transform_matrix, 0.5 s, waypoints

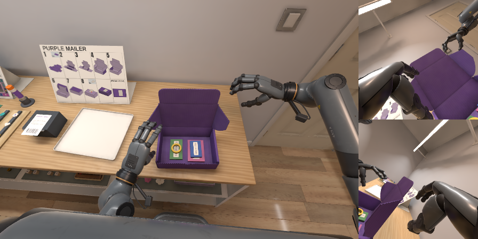R 540 -186 1072, 18 66 -73, 20 70 69, 60, tips 17 9 123, 27 84 124, 6 88 124, -16 89 121. L 382 114 989, 83 -25 -50, -48 15 -86, 96, tips 17 13 122, 29 -104 124, 6 -107 125, -18 -107 121. Base. Camera 123 5 1480, 59 5 -81, 8 -100 0
right matrix: -0.963 0.200 0.183 0.540 0.271 0.700 0.661 -0.186 0.005 0.686 -0.728 1.072; gripper: 0.060; thumb: 0.017 0.009 0.123; index: 0.027 0.084 0.124; middle: 0.006 0.088 0.124; ring: -0.016 0.089 0.121
left matrix: -0.287 -0.482 0.828 0.382 -0.958 0.147 -0.247 0.114 -0.002 -0.864 -0.503 0.989; gripper: 0.096; thumb: 0.017 0.013 0.122; index: 0.029 -0.104 0.124; middle: 0.006 -0.107 0.125; ring: -0.018 -0.107 0.121
base: 0.000 0.000 0.000

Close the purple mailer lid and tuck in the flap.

right matrix: -0.998 0.047 0.041 0.554 0.062 0.753 0.655 -0.105 -0.001 0.656 -0.755 1.102; gripper: 0.044; thumb: 0.017 0.017 0.123; index: 0.026 0.074 0.124; middle: 0.006 0.079 0.124; ring: -0.016 0.079 0.121
left matrix: -0.290 -0.478 0.829 0.416 -0.957 0.147 -0.250 0.067 -0.002 -0.866 -0.500 0.979; index: 0.029 -0.107 0.123
